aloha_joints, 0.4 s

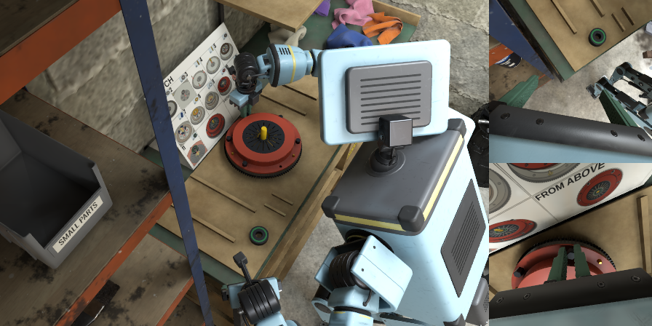R joints 131 18 -91 63 -85 94 -126, 643 -134 74, 0 0 -100, -17 -99 0, 14. L joints 149 115 -78 138 119 -93 -16, 288 398 154, 33 -35 -88, -72 -70 0, 110. Torso joints 301. Base. Camera 89 724 1237, 31 -48 -82, -84 -55 0
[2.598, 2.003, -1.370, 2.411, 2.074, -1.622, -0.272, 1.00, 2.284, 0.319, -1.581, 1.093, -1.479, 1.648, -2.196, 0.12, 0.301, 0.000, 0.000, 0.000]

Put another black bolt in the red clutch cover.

[2.598, 2.003, -1.370, 2.411, 2.074, -1.622, -0.271, 1.00, 2.283, 0.327, -1.584, 1.107, -1.479, 1.643, -1.919, 0.00, 0.301, 0.000, 0.000, 0.000]
